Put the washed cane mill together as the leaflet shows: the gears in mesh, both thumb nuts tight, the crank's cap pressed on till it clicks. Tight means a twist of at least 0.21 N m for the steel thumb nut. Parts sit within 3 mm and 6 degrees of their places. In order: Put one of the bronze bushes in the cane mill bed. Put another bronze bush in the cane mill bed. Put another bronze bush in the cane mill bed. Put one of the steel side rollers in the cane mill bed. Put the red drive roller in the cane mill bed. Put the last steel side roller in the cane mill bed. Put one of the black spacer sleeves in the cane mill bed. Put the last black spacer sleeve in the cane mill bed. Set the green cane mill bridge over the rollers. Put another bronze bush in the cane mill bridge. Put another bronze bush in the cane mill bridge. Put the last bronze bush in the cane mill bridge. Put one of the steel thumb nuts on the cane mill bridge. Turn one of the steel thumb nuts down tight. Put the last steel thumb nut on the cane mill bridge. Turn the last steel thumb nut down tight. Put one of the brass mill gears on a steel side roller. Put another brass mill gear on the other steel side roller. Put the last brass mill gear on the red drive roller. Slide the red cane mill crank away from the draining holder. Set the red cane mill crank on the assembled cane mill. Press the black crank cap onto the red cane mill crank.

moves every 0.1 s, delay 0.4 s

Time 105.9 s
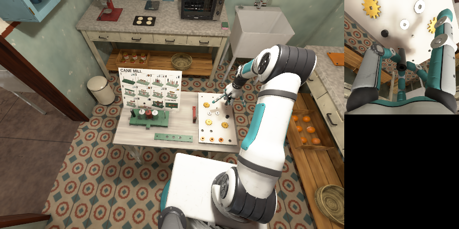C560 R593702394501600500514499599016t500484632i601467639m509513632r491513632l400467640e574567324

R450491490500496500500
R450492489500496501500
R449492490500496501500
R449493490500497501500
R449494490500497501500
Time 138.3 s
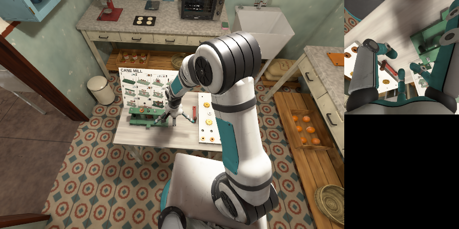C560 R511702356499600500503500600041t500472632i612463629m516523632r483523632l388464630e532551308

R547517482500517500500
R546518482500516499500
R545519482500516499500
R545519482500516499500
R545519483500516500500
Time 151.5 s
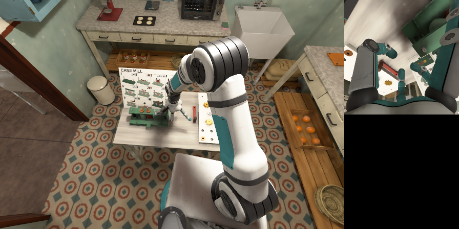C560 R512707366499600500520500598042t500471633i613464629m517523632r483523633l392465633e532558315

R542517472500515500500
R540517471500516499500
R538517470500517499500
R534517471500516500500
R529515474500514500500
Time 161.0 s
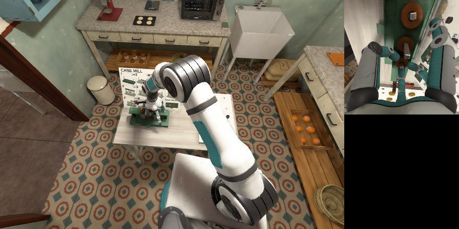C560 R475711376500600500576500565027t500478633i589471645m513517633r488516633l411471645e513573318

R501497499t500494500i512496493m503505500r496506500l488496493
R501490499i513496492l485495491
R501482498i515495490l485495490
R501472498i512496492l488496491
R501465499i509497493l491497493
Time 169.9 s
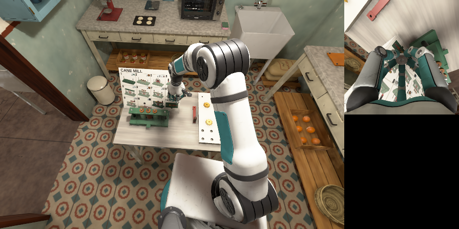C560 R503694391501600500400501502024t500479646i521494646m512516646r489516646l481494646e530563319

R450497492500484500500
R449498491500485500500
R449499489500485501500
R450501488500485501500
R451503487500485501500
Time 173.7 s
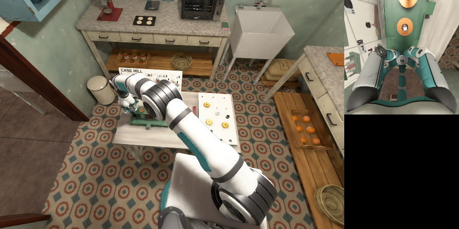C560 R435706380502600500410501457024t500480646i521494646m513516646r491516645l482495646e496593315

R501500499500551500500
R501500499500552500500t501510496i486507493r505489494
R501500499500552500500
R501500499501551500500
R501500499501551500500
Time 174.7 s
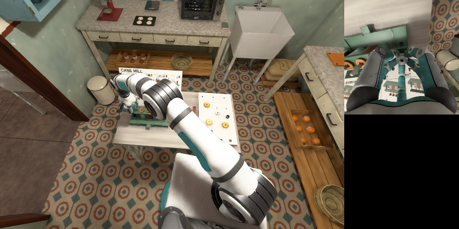C560 R436706380499600499492501600024t500479646i521495646m511516646r489516646l481495646e497592316

R501500499500551500500
R501500499500551500500
R501500498501551500500
R501500498501552500500t501509495i485504492m493489494r508489493l518504489
R501500498500552500500
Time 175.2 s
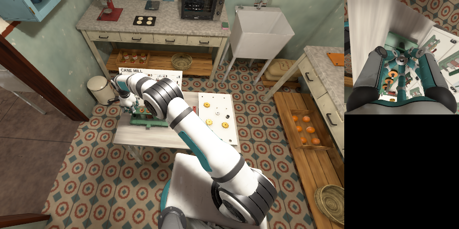C560 R436706379499600500578501562024t500480646i520495646m511517646r489516646l481495646e497591315

R501500498500550500500
R501500499500547500500t501509496i486505493l518504490
R501500498500539500500
R501500498500522500500t501509496r507488493
Rt501509495
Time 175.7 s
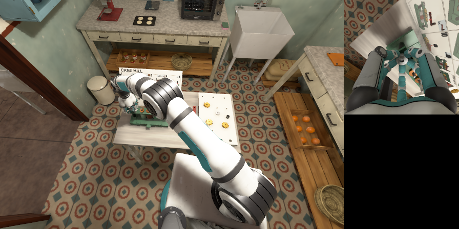C560 R436706379499600501598501480024t500480646i520494646m512517646r490517646l481495646e497590315

Rt501509495
Rt501509495
Rt501506497i491504496m495493496r505492496l512503494
Rt500501500i498501499m499498499r501498499l503501499
R501500499500495500500t500499500i501500500m500501500r500501500l499500500
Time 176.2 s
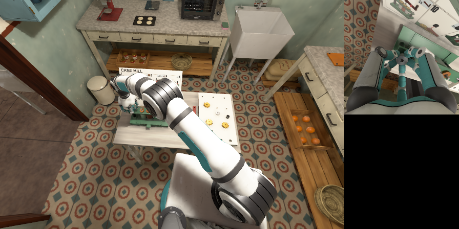C560 R436706379500600501584501446024t500480646i521494646m512517646r490517646l481495646e497591315

R501500499500485500500r500501500
R501500499500473500500t500499500m501500500r500501500
R501500499500461500500t500499500i501499500m501500500r500501500l499500500
R501499499500452500500t500497500i503499500m502501500r499502500l497499500
R501498499500449500500t500498500i502499500m502502499r499502499
R501498499500449500500m501501499r499501499
R501498499501450499500
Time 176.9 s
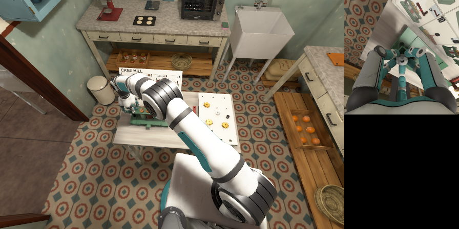C560 R436706379500600501600500493029t500478646i523494646m513519647r488519646l479494646e497591315

R501498499501450499500t500499500m501501500r499500500l499499500
R501498499500449500500i500499500r498501501l499499500
R501498499499449500500l499499500
R501498499500449500500t500499501
R501499499500449500500i501499500l499499500
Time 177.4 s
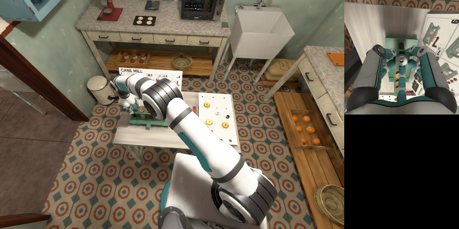C560 R436706379500600501569499572033t500476646i524493646m514520646r487520645l477494646e497591315

R501499498500449499500r499500500
R501499498500449499500
R501498499500450500500
R501498499500450500500
R501499499500449500500
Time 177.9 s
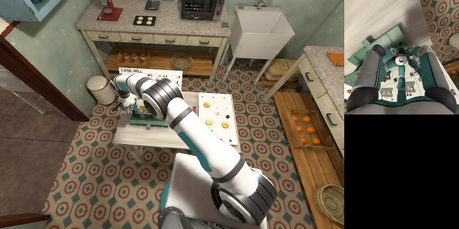C560 R436706379500600501468500595036t500474647i525492646m515521646r485521646l476492646e497591315

R501499498500449500500
R501499498500449500500
R501498499500449500500
R501499499500449500500
R501499499501450500500
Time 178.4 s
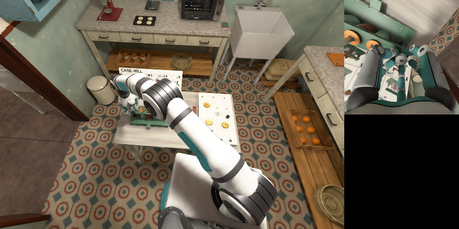C560 R436706379500600500407500536036t500474647i525492646m515521646r485521646l475492646e497591315

R501498498501450500500
R501498498500449500500
R501499499500449499500
R501499499500449500500
R501498498500449500500
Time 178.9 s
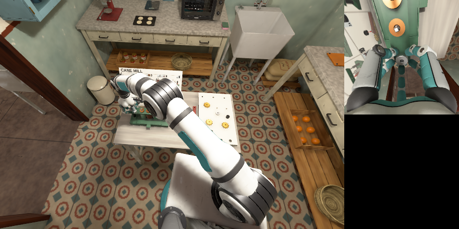C560 R436706379500600500418500443036t500474647i525492646m515521646r485521646l475492646e497591315

R501498499500449500500
R501499499500450500500
R501499499500452500500
R501499498500467500500
R501499498500487500500
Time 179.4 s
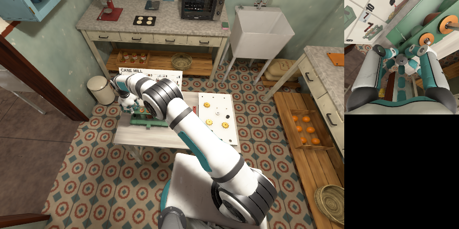C560 R436706379500600500503500400036t500474647i525492646m515521646r485521646l475492646e497592315

hold
hold
Rt500504499i498501500m499498500r501498500l502501500
Rt500506499i496501500m498497500r503497500l504501500
Rr503497500
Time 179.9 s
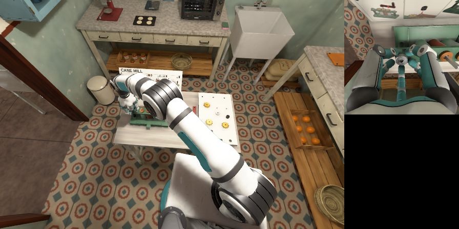C560 R436706379501600500550499413036t500474647i525492646m515521646r485521646l475492646e497592315

Rt500504500i496501500m498497500r503496500l504501500
Rt500499500i496501500m498497500r503496500l504501500
Ri496502500m497496500r499500500l504502500
R501499499500505501500t500502499i498501499m499499499r501498499l502501499
R501499499500516501500t500507498i493503496m496494496r505493496l507503496
R501499499500528500500t500509496i490504494m494491494r507490494l511503494
R501499499501540500500
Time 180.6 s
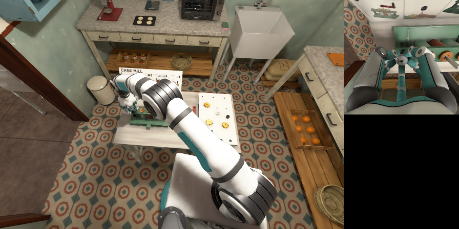C560 R436706379501600500549499413027t500478647i521493647m513518647r488517647l480493647e497592315

R501498498501548500500i490504495m493492495r507489494
R501498498500550500500t500508496i489505494m492490494r507488493l512503494
R500498499500550500500t500510495i487506493m491489493r508486492l514504492
R500498499500551500500r508487492
R501498499500551500500
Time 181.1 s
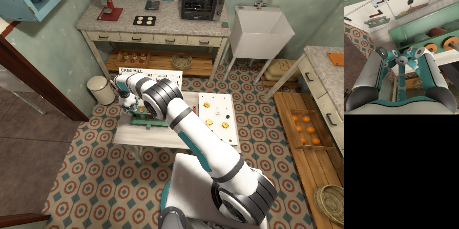C560 R436706379500600500491500400025t500480646i519493646m513517646r489517646l481494646e497591315

R501498499500551500500l513505493
R500498499500551500500
R500498499500550500500
R500498499500550500500
R500498499501551500500
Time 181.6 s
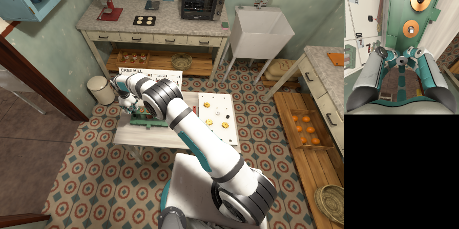C560 R436706379500600500418500443024t500481646i519493646m512517646r489517646l481494646e497592315

R500498499501551500500
R500498499500551501500
R500498499500551501500
R500498499501550500500
R500498499501550500500
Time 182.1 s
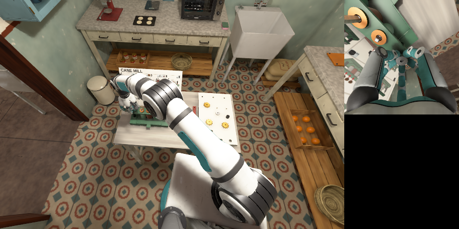C560 R436706379501600500407501537024t500480646i519493646m512516646r489517646l481494646e497592315

R500498499500551500500
R500498499500551500500
R501498499501551501500
R501498499501550501500t500511495i488507493r508486492
R501498499500550500500
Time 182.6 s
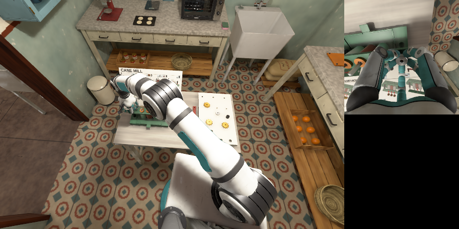C560 R436706379500600500478500598024t500480646i519493646m512516646r489517646l481494646e497592315

R501498499500551500500
R501498499500551500500
R501498499500551500500
R501498499501551500500
R501498499501550500500
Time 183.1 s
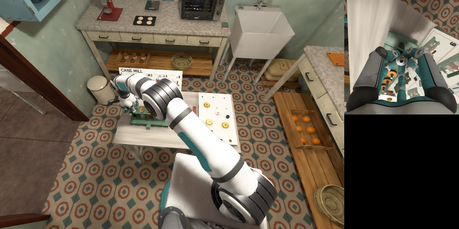C560 R436706379500600500569500573024t500481646i519493646m512517646r488517646l481494646e497592315

R501498499500551500500
R501498499500550500500
R501498499500534500500
R501498499500513500500
hold
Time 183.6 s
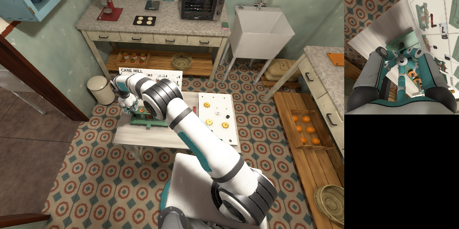C560 R436706379500600500599500484024t500481646i519494646m512517646r488517646l481494646e497592315

R501498498501500500500
hold
Rt500511494m493488493l512506493
R501498499
hold
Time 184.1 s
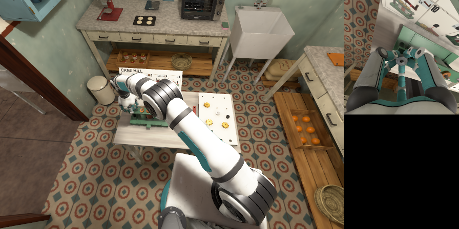C560 R436706379500600500584500446024t500481646i519494646m512517646r488517646l481494646e497592315

Rt500507497i493504496m495493496r505491495l508503496
R501498499500499500500t500501499i499501499m499499499r501498499l501500499
R501498499500494500500t500499500i501500500m500501500r500501500l499500500
R501498498500484500500t500499500
R501499498500472500500t500499500i501499500m501500500r500501500
R501499499500459500500t500499500l499500500
R501499499500452500500t500496500i503498500m503502500r498503500l497499500
